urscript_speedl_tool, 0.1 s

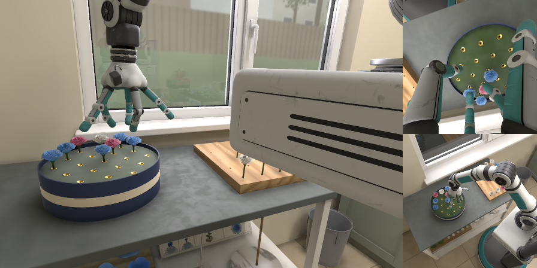R -187 145 579, -2 100 0, -69 -2 72, 56, tips 0 -36 147, 111 -36 131, 21 29 147, -21 29 146, -113 -37 129. Base. Camera 347, 1 28 96, 100 -3 0

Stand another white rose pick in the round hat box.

speedl(in_tool([-0.176, -0.112, -0.005, -0.01, 0.01, 0.36]), a=5)
rq_move(165)
set_thumb([0.000, 0.000, 0.000])
set_index([0.000, 0.000, 0.000])
set_middle([0.000, 0.000, 0.000])
set_ring([0.000, 0.000, 0.000])
set_little([0.000, 0.000, 0.000])
set_base([0.000, 0.000, 0.00])
